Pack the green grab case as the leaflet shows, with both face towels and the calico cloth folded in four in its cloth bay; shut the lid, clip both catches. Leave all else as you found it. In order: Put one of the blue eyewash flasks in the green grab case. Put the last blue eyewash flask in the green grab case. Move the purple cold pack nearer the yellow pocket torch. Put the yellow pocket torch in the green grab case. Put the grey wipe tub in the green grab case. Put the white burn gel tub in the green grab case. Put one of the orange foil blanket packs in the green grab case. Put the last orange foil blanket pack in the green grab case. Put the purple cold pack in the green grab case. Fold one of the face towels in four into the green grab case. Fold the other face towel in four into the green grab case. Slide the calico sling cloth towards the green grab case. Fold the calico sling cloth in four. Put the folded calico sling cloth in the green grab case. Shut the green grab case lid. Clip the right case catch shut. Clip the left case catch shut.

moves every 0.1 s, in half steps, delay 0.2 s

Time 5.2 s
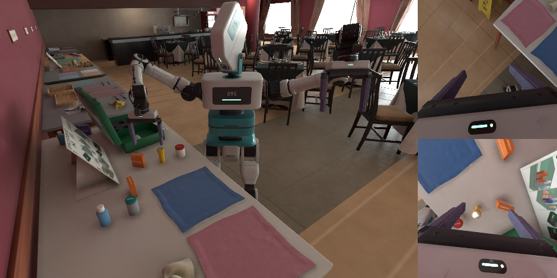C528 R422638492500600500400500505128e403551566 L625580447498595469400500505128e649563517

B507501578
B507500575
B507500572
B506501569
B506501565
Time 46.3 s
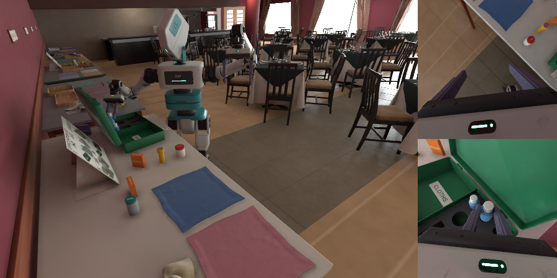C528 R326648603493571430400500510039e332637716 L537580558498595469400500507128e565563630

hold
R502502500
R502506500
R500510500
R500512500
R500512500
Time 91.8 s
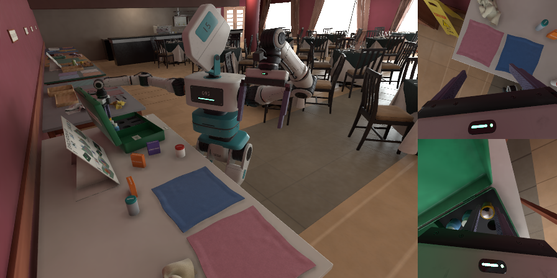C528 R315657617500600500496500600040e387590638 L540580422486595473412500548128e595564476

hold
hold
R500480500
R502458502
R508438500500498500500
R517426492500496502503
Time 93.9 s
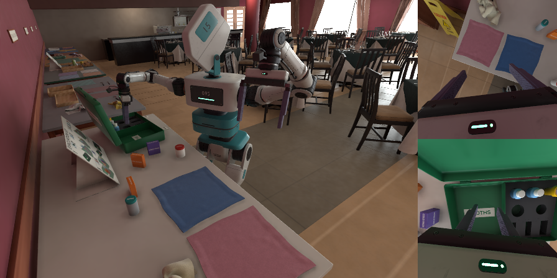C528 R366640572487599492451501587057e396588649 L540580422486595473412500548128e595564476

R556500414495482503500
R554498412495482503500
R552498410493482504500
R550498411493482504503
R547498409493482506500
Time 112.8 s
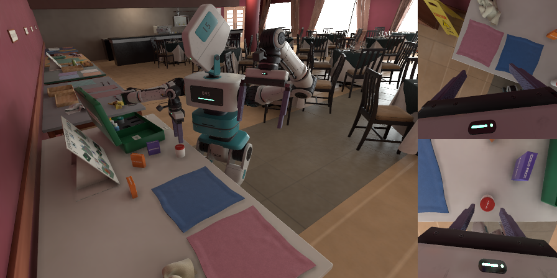C528 R453648524501600500459500591074e386595555 L540580422486595473412500548128e595564476

R498522500500500502497
R498534500
R500546500
R500550500
R500546500498498500497
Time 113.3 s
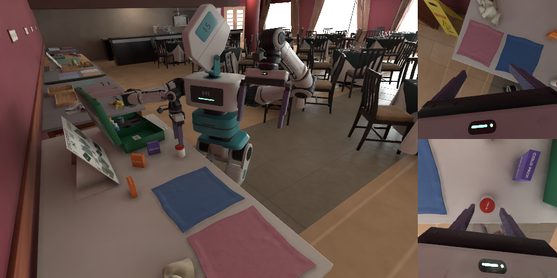C528 R453652525500600500458500591071e386597555 L540580422486595473412500548128e595564476

R502536500
R502524500
R500512500
hold
hold
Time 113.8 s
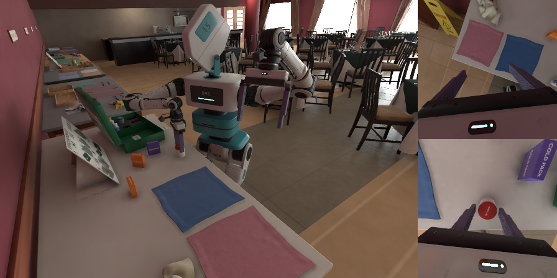C528 R453663524500600500458500591068e386604556 L540580422486595473412500548128e595564476

hold
R500500500500500500495
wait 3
R500500500500500500495
hold
R500500500500500500495
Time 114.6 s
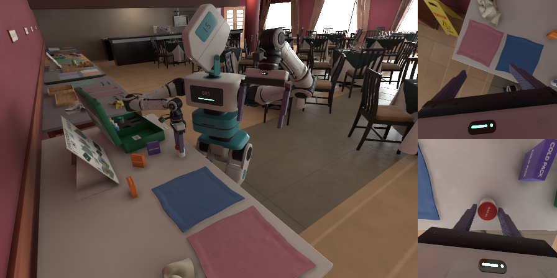C528 R453664524500600500458500591063e386604557 L540580422486595473412500548128e595564476

hold
R500500500500500500495
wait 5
R500476500
R498448498
R495422497500502500500
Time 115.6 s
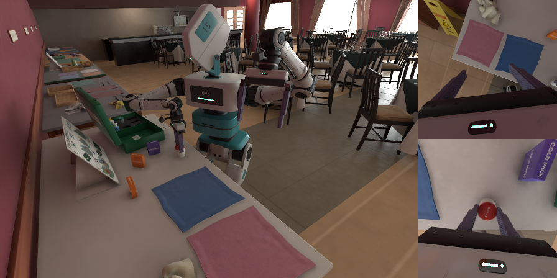C528 R453664524500600500458500591053e386604557 L540580422486595473412500548128e595564476

R491408498e496442499
R470410505e485424526
R447426512502500500500e473440553
R424454519e463474580
R409478525e462498595
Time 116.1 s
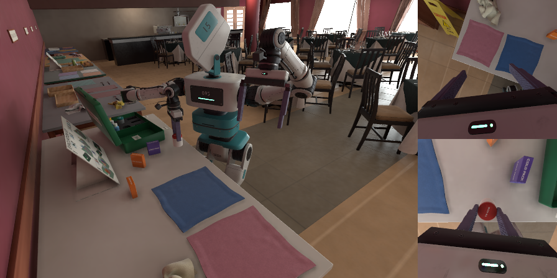C528 R450644524500600499458500591053e384590558 L540580422486595473412500548128e595564476

R402492528
R403496532
R406498538
R408500545
R413500552
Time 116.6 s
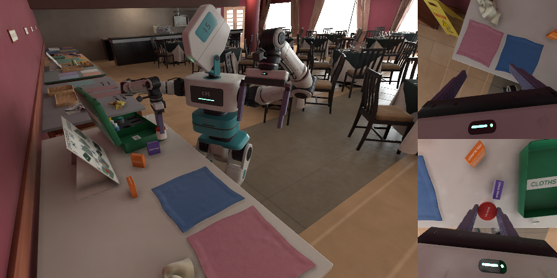C528 R426637531501600500458500591053e376589584 L540580422485595473412500548128e595564476

R417498560
R423498567
R428500572
R430500573
R433500577
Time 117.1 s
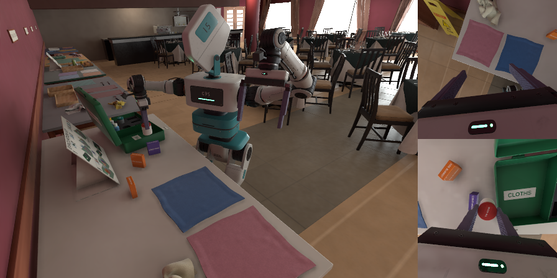C528 R403637547501600500458500591053e377592614 L540580422485595473412500548128e595564476

R434500578
R433500577
R433500577
R434500578
R436500578
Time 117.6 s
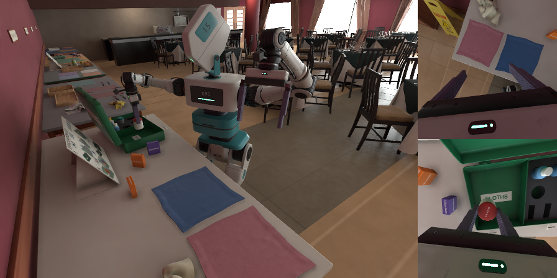C528 R384637568501600500458501591053e388592640 L540580422485595473412500548128e595564476

R436500578
R433500577e542476540
R433502577e538466532
R436508572500500502500e530472522
R439520565e520486514
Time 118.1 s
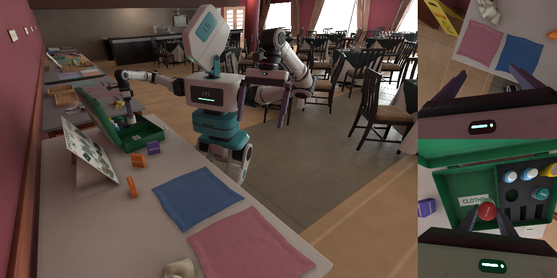C528 R366637589501600500458501591053e400589654 L540580422485595473412500548128e595564476

R450540550e510502508
R462554531e505504505
R473550516
R484534510
R495518503
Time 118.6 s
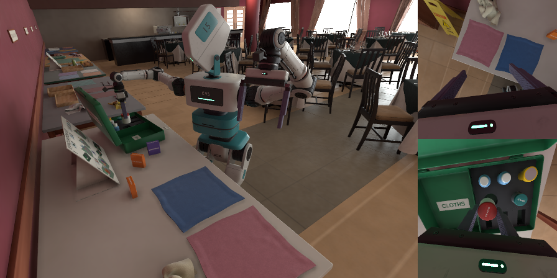C528 R351646605500600500458500591053e405586657 L540580422486595473412500548128e595564476

hold
hold
R500498500
hold
R500502500
R500508498
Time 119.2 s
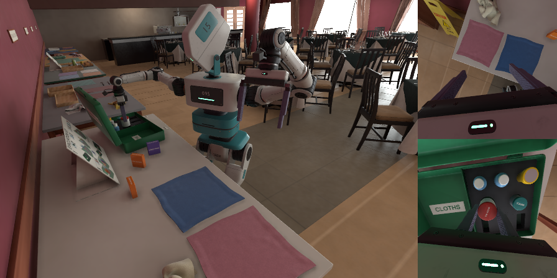C528 R349651606500600500458500591053e405585657 L540580422486595473412500548128e595564476

R500510500
R500510500
R500510500
R500512500
R500512500
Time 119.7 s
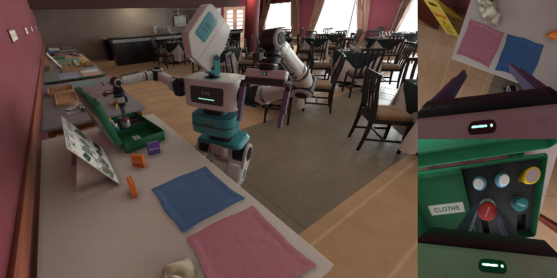C528 R349653606500600500458500591053e405585657 L540580422486595473412500548128e595564476

R500510500
R500508500
R500510500
R500510500
R500510500
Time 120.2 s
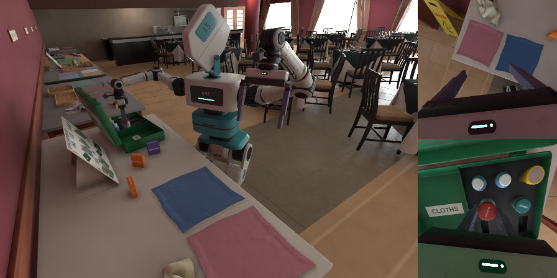C528 R349656606500600500458500591053e405585657 L540580422486595473412500548128e595564476

R500510500
R500510500
R500510500
R500510500
R500510498
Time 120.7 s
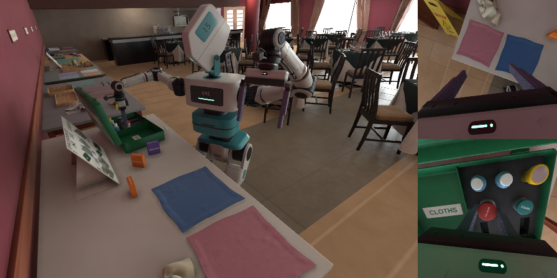C528 R349659606500600500458500591053e405586657 L540580422486595473412500548128e595564476

R502510500
R500510500
R500510500
R500508500
hold
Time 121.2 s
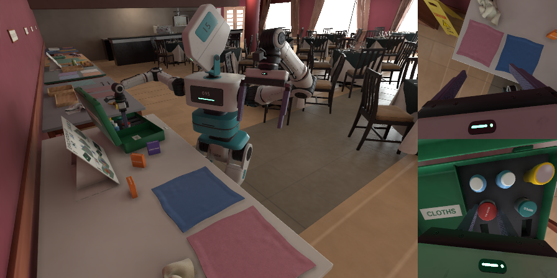C528 R349662606500600500459500591053e404586657 L540580422486595473412500548128e595564476

R500504500500500500500
hold
R500500500
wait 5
R500500500500500500510
hold
hold
hold
hold
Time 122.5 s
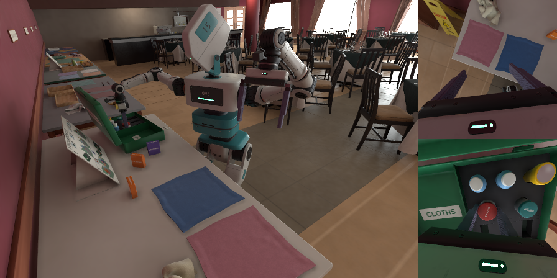C528 R349663606500600500459500591053e404585657 L540580422486595473412500548128e595564476

hold
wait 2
R500482500
R500458500
R502436500
R505426493500502500500
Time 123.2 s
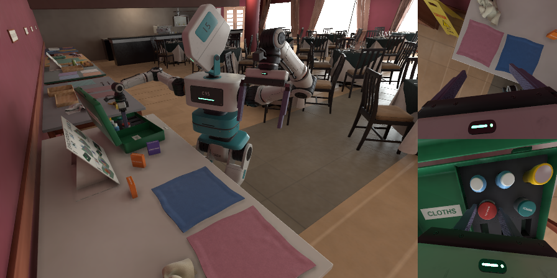C528 R349660606500600500459500591063e405585657 L540580422486595473412500548128e595564476

R518436471500506500500
R535454447500508498497
R546474430500510498500
R550490421500512500500
R553496418500514500500e467514473
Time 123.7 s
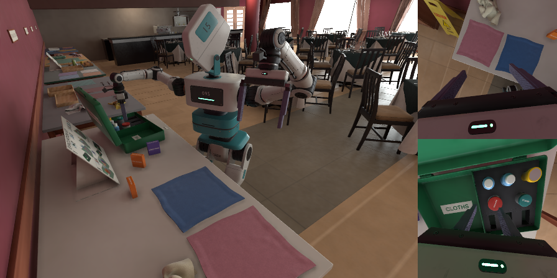C528 R354644598499600500463500593063e404584656 L540580422486595473412500548128e595564476

R553496418500514498500
R551496419500514498500
R551498419500514498496
R551498417498514498500
R549498415498516498500
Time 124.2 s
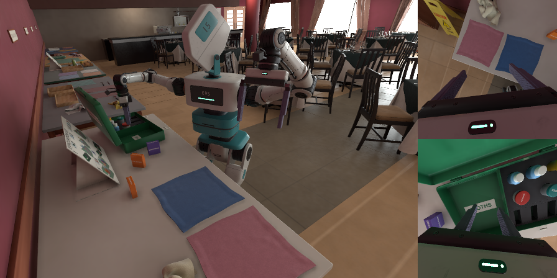C528 R369642576499600500475499597056e394587647 L540580422486595473412500548128e595564476

R547498416500516498500
R544498414500518498497
R544498412498518500500
R542500413498518500500
R539500411500520500500
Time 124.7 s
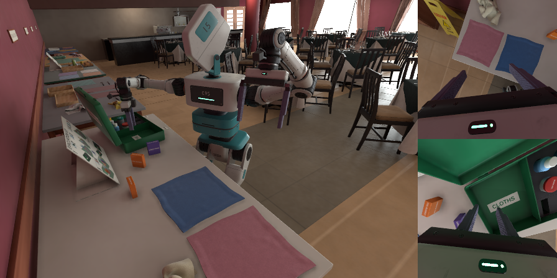C528 R381642552500600500491500600053e381592628 L540580422486595473412500548128e595564476

R537500410500520500500
R537500410498520500500e490510400
R538500412498522498497e497496404
R538500412498522498500e502486409
R535502410498520500500e507484414
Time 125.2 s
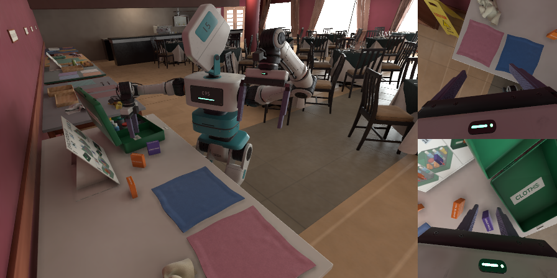C528 R392642528500600500510500600053e375598599 L540580422486595473412500548128e595564476

R529510411498516500500
R522522415498510500500
R512528434498504500500
R502524454498502500500
R499514478
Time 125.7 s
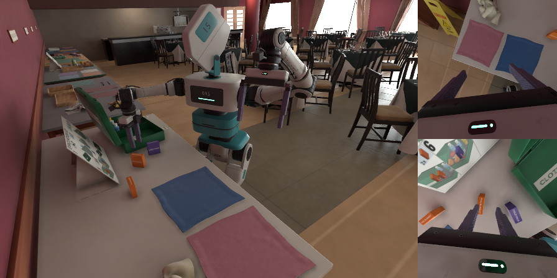C528 R400645504500600501525499597050e377596575 L540580422486595473412500548128e595564476

hold
hold
hold
R500510500500500500497
R500524500500500500495
